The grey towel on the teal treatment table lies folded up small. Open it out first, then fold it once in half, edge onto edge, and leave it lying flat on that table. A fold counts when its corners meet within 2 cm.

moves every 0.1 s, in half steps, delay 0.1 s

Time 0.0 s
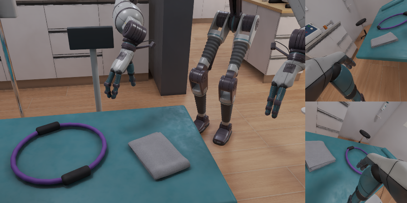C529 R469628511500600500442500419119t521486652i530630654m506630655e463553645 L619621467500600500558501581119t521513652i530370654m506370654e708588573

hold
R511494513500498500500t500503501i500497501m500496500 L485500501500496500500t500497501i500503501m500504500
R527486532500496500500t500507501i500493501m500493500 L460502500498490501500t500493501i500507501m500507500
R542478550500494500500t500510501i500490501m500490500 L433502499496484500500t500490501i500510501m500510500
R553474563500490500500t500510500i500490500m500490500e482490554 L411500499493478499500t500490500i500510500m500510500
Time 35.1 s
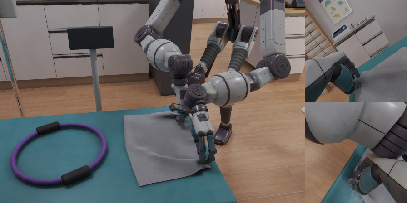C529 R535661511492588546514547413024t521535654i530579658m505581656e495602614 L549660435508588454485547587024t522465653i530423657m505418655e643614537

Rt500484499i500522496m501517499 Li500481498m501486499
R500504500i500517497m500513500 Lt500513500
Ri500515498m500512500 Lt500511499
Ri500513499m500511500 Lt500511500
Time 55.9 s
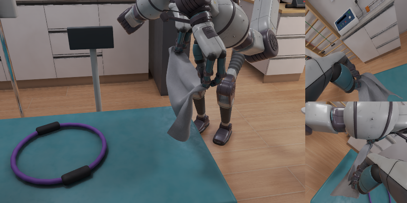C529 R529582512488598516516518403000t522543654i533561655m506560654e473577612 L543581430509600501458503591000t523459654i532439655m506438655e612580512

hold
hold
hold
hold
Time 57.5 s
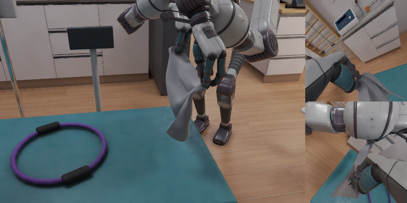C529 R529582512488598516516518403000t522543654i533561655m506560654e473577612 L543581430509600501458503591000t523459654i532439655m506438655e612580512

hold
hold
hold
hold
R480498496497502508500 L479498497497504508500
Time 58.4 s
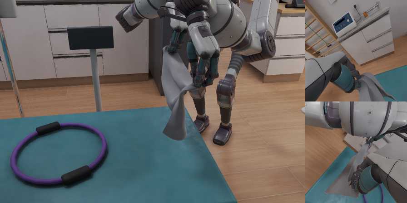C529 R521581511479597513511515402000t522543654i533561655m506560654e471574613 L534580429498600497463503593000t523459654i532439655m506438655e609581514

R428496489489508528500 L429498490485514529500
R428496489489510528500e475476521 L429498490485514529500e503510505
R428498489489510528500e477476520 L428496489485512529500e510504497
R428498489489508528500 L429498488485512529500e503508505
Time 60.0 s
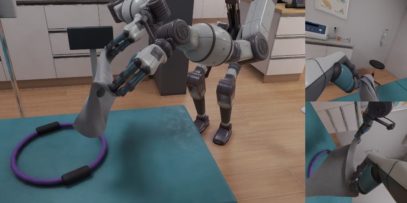C529 R463582501421562502485484402000t521543654i533561654m506561655e459566627 L476582420428566480492521597000t524459654i533439655m506439654e606586519

R527552505e510522502 L529548504502500495500
R528550507500500496500 L529550504502500495500
R529550506501500493500 L529548504502500495500
R531548505504498489500 L532550507502498490500
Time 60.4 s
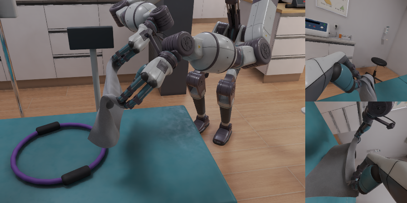C529 R468593502424565503484485402000t521543654i533561654m506561655e461572628 L482592420430569480492520598000t524459654i533439655m506439654e611591521

R536550505508496485500 L537550507502496486500
R543556506512496479500e513518496 L542556508503494479500
R550562507515494472500e513518496 L547560510504494476500
R553564508516494470500e516522497 L552566510505494473500
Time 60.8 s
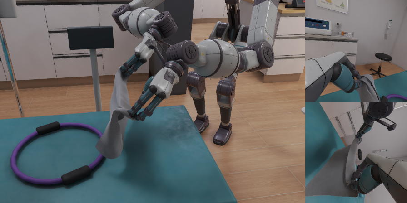C529 R476605503432573505484492402000t521543654i533561654m506561655e464577628 L490604422438576480492520598000t524459654i533439655m506439654e615596523

R555566509516494470500e519526497 L554570511507492472500
R555566507515494471500e521526497 L556566510505492473500
R555570509515494471500e521528497 L554568511505494473500
R555568509517494472500e521526497 L554568511505494473500
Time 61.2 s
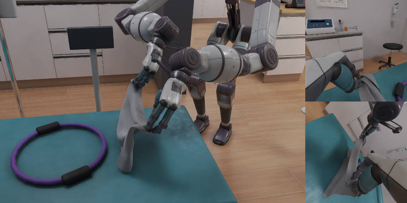C529 R489620505449585512489507401000t521543654i533561654m506560654e468582627 L503619424455587479490518598000t524459654i533439655m506439655e621598524

R553566508517494472500e522526496 L554564509505492473500
R551558504515494471500e522524494 L551560508505492473500
R549556505515494471500e520522495 L549556509505492473500
R555554507516494474500 L554552511501494475500
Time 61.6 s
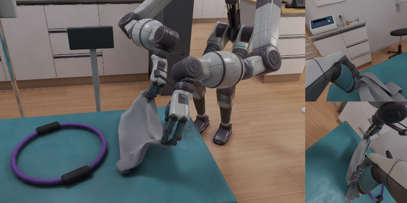C529 R501635507467592521497521402000t522543654i533561654m506560654e473588625 L515634427474595480488517598000t524459654i532439655m506439655e624601525

R562554508516494479500 L560554513498494479500
R566554508517494480500 L565554515496492482500
R568550507518494478500 L565550515496492482500
R561544506518494478500 L560544513495492480500
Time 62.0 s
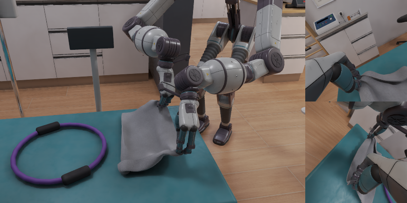C529 R515647509481593532506533406000t522542654i533561655m506560654e480593622 L529646429491597478485520597000t524459654i533439655m506439655e630604527

R555540504517494480500 L554540511495494480500
R549536505514496487500 L547534510496496487500
R545532505509498496500 L545532509
R542530504507500501500 L540528509497500499500
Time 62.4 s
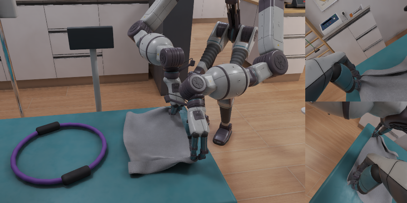C529 R528656511492590543515543411000t522542654i533561655m506559654e487597617 L541655432504597475484526595000t524458654i533439655m506439655e636608530

R536526505505500502500 L537528508497500499500
R521516503503500501500 L521516503
L507506501
hold
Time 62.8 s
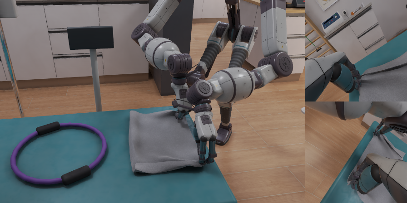C529 R535661512491588546515547413000t522542654i533561654m506559654e492599614 L549660433504596473484527595000t524458654i533438655m506439655e643610532

hold
hold
R500500500 L500500500
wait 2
L501502497
hold
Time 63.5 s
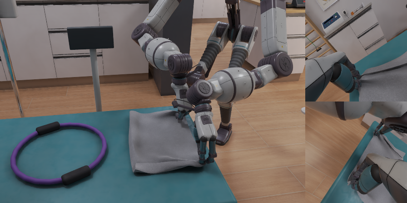C529 R535661512492588546515547413000t522542654i533561654m506559654e492599614 L549660433504596473484527595000t524458654i533438655m506439655e643610532

L500500500
hold
hold
L500502500
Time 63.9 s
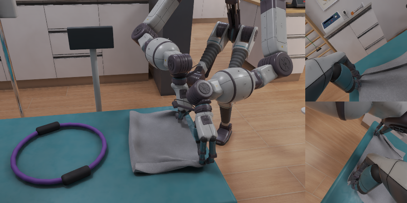C529 R535661512492588546515547413000t522542654i533561654m506559654e492599614 L549660433504596473484527595000t524458654i533438655m506439655e643610532

L499504498t499484494i497506497m500499498
L500504496t498506499i499484502m500485500
L500502491t498526500i499464501m500463502
L500502487t499531500i499462499m500468501
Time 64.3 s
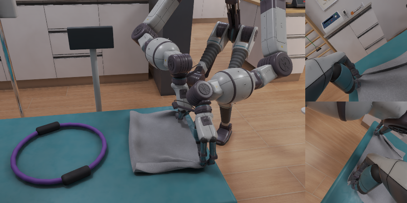C529 R535661512492588546515547413000t522542654i533561654m506559654e492599614 L549661432504596473484527595010t522459653i531430656m506429654e642610532

L500502482i498475498m500482499
L503504474i499490498m500489498e494488487
L503504470t500506500i500497500e492486484
L506506462m500495500
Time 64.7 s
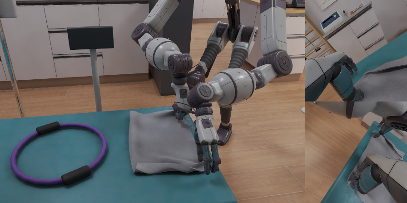C529 R535661512491588546515547413000t522542654i533561654m506559654e492599614 L549661428504596473484527595070t521489653i530398654m506400654e641609531

L504506458
L507506454t501497500
L508508452t502494500
L510506453t502491500
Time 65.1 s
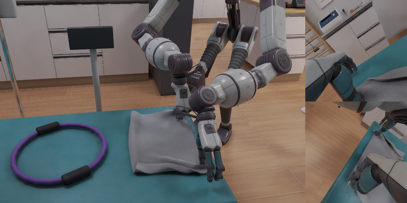C529 R535661512492588546514547413000t522542654i533561655m506559654e492599614 L549660419504597474484526595078t520495653i530397655m506397654e638605527

L508504454t503488500
R499502503502500499500 L508498456t502486500
L507490465t503484500
L502480495t502484500
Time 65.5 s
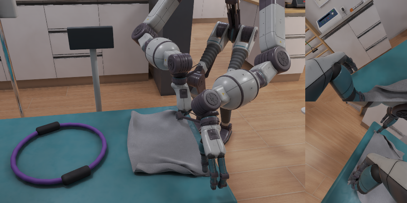C529 R535660512492588546514547413000t522543654i533562655m506559654e492599614 L551659411504597475484525595074t521491653i530397655m506397654e634602524

L492470529497500499500t500496501
L493474539509500500500t499504501e516502501
L494484534522498505500t499506500
L494494529529498506500t499504500
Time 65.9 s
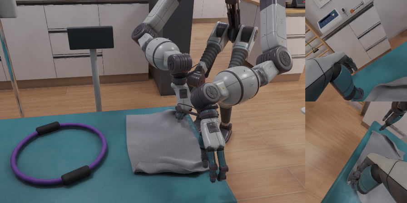C529 R535661512492588546515547413000t522543654i533562655m506559654e492599614 L550654416504598478484522596067t522484653i530397655m506397654e636602524

L491498531531500505500
L493496528529502504500
L495496522522500505500
L497498512512500503500
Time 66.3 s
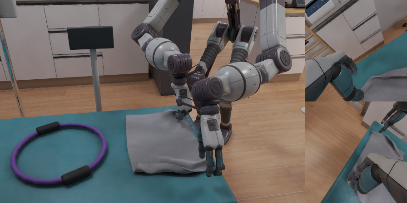C529 R535661512492588546515547413000t522543654i533562655m506559654e492599614 L548654423500600499483501599070t521487653i530397655m506397654e635601523

hold
L500500500502500499500
hold
R500500500498500501500 L497500504
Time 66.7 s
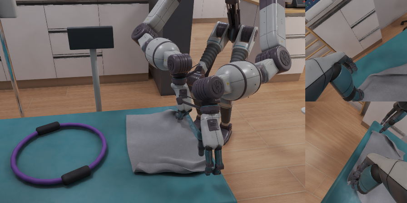C529 R535661512492588546515547413000t522543654i533562655m506559654e492599614 L548654424499600503483497599070t521487653i530397655m506397654e634600523

R499500503490500498500 L477498520500506500500
R499498507480500496500 L454496538500514500500
R496498511475500494500e474512555 L439494552500518500500
R498498510473500495500 L432492558500518500500
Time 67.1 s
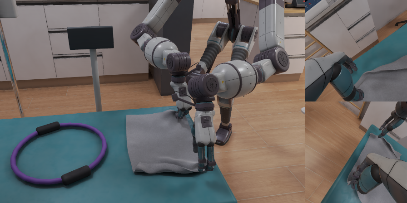C529 R535661512493592537515538409000t522543654i533562655m506559654e490601619 L541653430500600503490497599070t521487653i530397655m506397654e633601524

R500498509473500495500 L432496558500520500500e482506509
R500498509473500495500 L434500557500522500500e484504508
R498500510475500494500 L440514556500522500500e486510513
R498498510475500494500 L449530554503522501500e488514517
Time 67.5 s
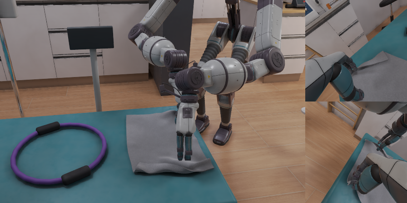C529 R535660513496598519516519403000t522543654i533562655m506560654e486604631 L527653442501600503505497600070t521487653i530397655m506397654e629603526

R498500510474500497500 L460538542503520501500e492512515
R498500510476500496500 L467536523501516502500
R499500507485500496500 L473530500501514502500
L480522477500514500500
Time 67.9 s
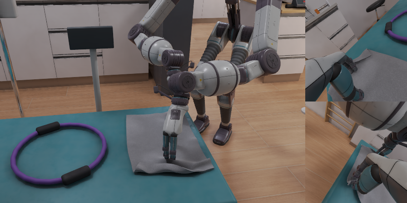C529 R535660515499600501517501401000t522543654i533562655m506560654e484607643 L518661450501600504519496598070t521487653i530397655m506397654e626605529

L481510460500514500500
L477504458501514502500
L475500459499514503500
L476500456499514503500m500498501
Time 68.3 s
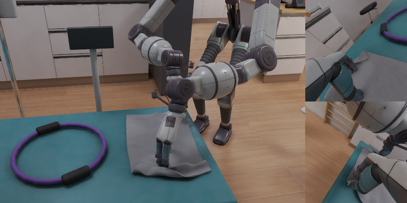C529 R535660515500600500517500401000t522543654i533562655m506560654e484607645 L513663442502600504530496595069t521487653i530397655m506399654e620601526

L479500452498514501500m500497501
L480500454498514501500m500496501
L482500455501514502500m500494501
L489500450501512502500m500492501
